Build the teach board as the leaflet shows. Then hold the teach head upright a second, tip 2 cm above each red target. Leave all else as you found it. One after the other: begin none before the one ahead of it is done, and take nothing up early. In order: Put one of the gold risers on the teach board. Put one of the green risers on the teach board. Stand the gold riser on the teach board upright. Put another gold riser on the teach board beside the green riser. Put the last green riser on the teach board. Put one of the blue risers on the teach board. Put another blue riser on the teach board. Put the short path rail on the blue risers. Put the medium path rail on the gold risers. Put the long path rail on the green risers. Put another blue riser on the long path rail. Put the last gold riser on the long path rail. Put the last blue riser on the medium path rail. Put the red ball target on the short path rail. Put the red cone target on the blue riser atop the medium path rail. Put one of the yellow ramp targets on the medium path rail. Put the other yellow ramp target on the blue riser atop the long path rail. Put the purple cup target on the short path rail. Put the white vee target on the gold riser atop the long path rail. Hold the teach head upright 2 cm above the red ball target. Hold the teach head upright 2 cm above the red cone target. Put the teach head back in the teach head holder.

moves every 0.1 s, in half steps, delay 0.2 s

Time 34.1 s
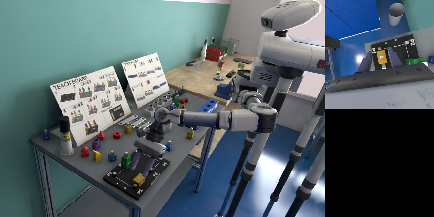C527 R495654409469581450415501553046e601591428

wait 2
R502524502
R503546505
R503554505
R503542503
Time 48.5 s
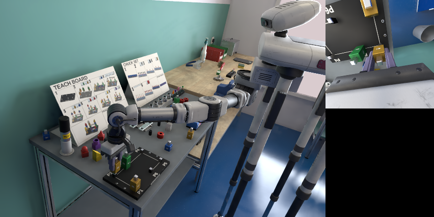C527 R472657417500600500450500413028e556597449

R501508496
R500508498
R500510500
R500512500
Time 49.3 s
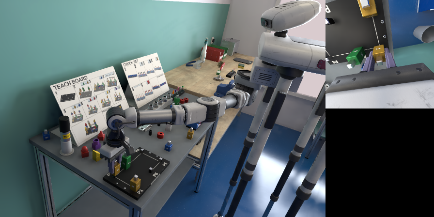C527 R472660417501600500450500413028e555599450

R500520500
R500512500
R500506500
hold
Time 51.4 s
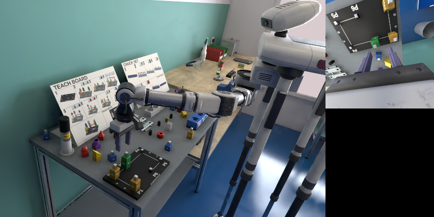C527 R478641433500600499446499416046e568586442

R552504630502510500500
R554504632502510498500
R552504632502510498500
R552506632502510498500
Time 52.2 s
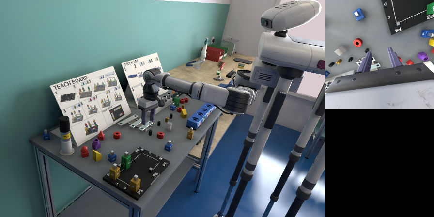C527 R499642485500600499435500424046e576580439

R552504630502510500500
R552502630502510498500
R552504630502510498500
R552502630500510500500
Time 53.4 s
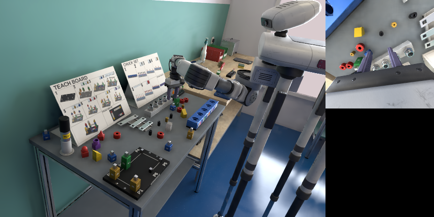C527 R531644563500600499421500439046e542572476

R549510617502510500500
R538522590
R525524556500504500500
R511516527
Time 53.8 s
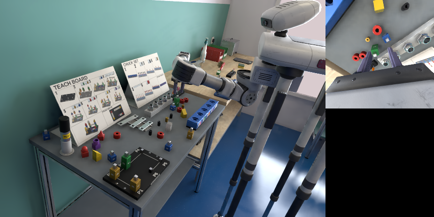C527 R541645589500600500417500444046e531577500

hold
hold
hold
hold
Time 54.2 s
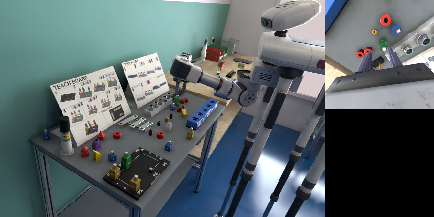C527 R544648597500600499416499446046e530578509

R487528495502494498500
R477556491502490498500
R481572492500492500500
R493566496
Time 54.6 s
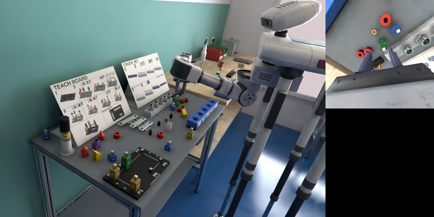C527 R543649596500600500417500445046e530579508

R500552500
R500534500
R500518500
hold
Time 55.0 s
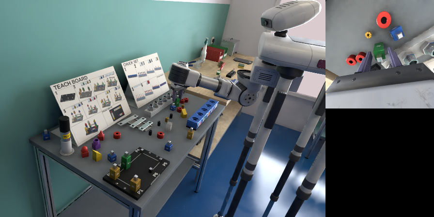C527 R541663595500600500419500442046e528585508

hold
hold
R500498500500498500460
R500498500500498500460
R500500500500500500460
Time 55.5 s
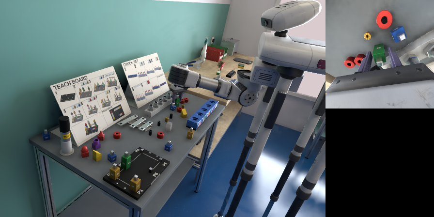C527 R541665595500600500419500442046e528587508

hold
R500500500500500500460
R500500500500500500472
hold
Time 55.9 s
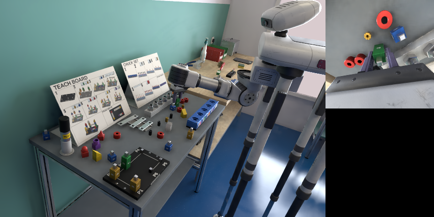C527 R541665595500600500419500442028e528586508

hold
R500480500
R500444500
R500406500
R502378500
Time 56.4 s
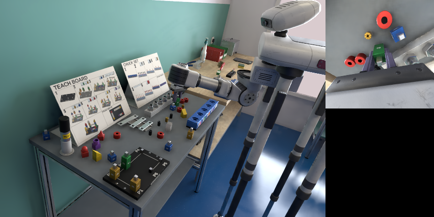C527 R541662595500600500419500441028e528586508

R494382480500498500500
R481406445500496500500
R469446405500492498500
R460478381498490498500e531504382
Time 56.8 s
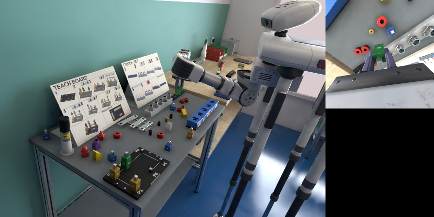C527 R540640593500600500419500441028e531575505

R456500372498488500500
R454506370498488500500
R456506370500488500500
R456504370500488500500
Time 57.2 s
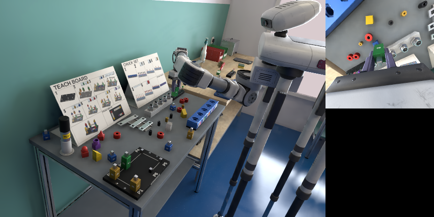C527 R532636569500600500424500435028e538574483

R456506370498488500500
R456506370498490500500
R456504370498490500500
R456504368500488502500
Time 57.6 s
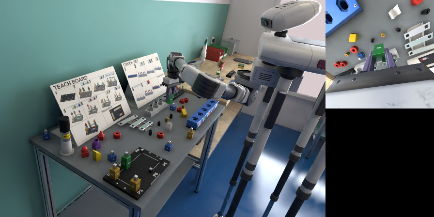C527 R524637543501600500429501429028e551577460

R456504370500488500500
R458504370500488500500
R456504370498488500500
R456504370498488502500
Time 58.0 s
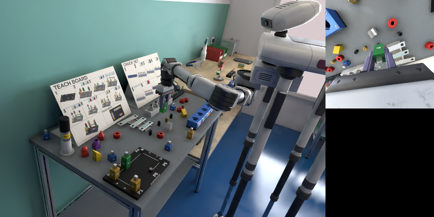C527 R515638516501600501435501424028e566581445

R456504370498488500500
R456504370500488500500
R458504370500490500500
R458504370500490502500
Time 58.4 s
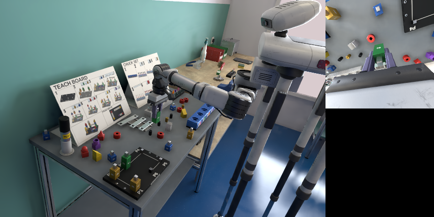C527 R507639490501600500442501419028e577584437

R458516379498490502500
R463540396498490502500
R475560427498492500500
R487564465
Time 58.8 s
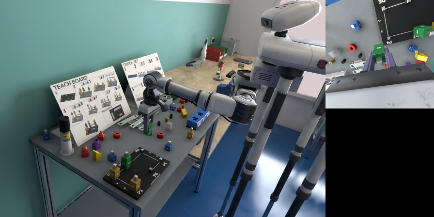C527 R499640467500600501447501415028e582587434

R495550493
R499526504
R500506502
hold
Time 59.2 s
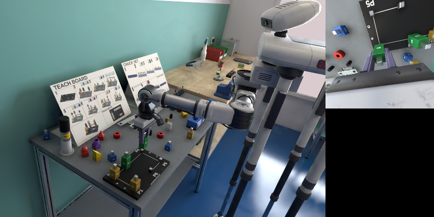C527 R496653457501600500450500413028e582593433

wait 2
R500508502
R500514502
R500518500
R500516500
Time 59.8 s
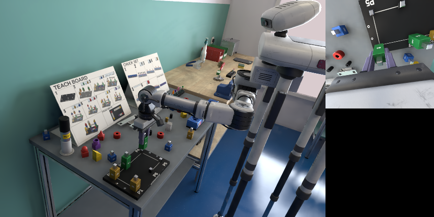C527 R496653458501600500450500413028e582593433

R500516500
R500516500
R502522498500500500500
R502524498e500522498
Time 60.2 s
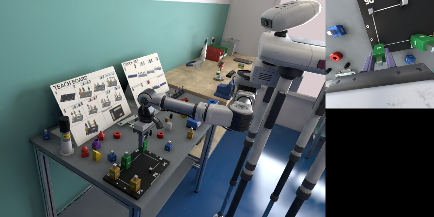C527 R496657458500600500450500413028e582595433

R502520498e498518500
R502514498
R502508498
hold
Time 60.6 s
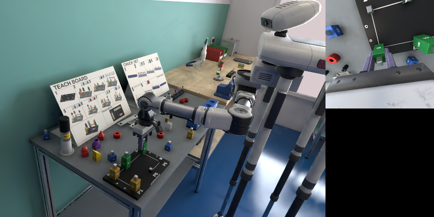C527 R496661458500600500450500413028e582599433

hold
R502508498500500498518
hold
hold
hold
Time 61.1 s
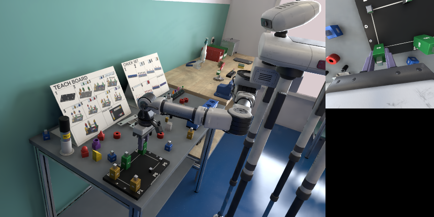C527 R496661458500600501450500414028e582599433

hold
hold
R500482500
R500452500
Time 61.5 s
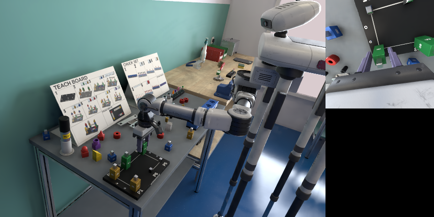C527 R496662458500600500450501413046e582599433

R507420504
R518400510500498500500
R544412522500496500500
R578446539500494500500
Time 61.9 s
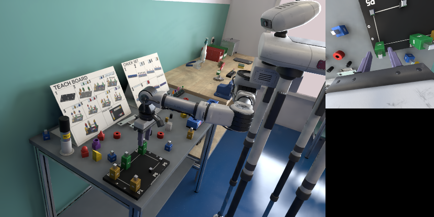C527 R497651458500600500450501413046e582595433

R602478550500494500500
R611492556500494500500
R600512550500494498500
R582546540500494498500
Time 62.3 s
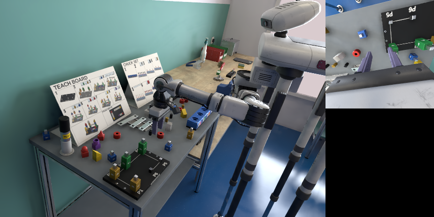C527 R510641465500600500453500412046e593587431

R551566527
R524566513
R507546504
R500524500
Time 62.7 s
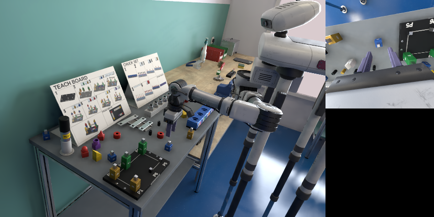C527 R527649474500600500456500410046e604589428

R500506500500498500500
hold
R500500500500500500500
hold
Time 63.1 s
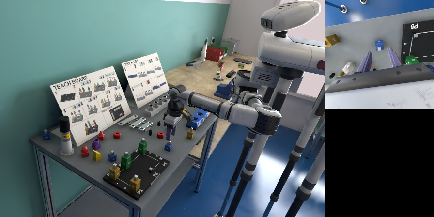C527 R527654474500600500457500410046e604592428

hold
R500530502
R499560504500502500500e490536498
R499574504
R500566502
R500550500
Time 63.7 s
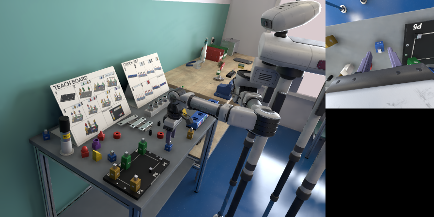C527 R527660474500600500456500410046e603595427

R500532500
R500516500
hold
hold
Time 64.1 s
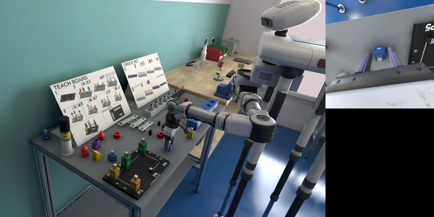C527 R527670474500600500456500410046e603600427

hold
R500500500500500500460
R500500500500500500460
R500500500500500500460
hold
R500500500500500500468
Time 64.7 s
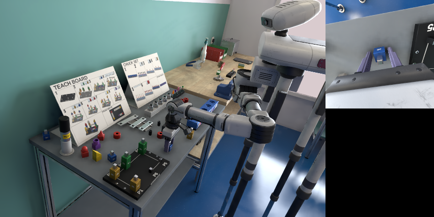C527 R527671474500600500456500410046e603601427

hold
R500480500
R500446500
R500410500
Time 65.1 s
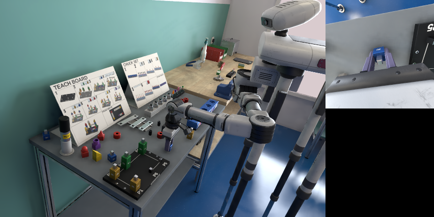C527 R527671474500600500456500410027e603601427

R500384500
R494388482
R484410452500504498500e512468502
R471450416500506498500
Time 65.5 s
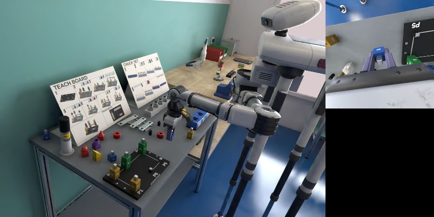C527 R527652474500600500456500410027e604592427

R462488392500508500500
R462526390500506500500
R467558403500506500500
R477572434
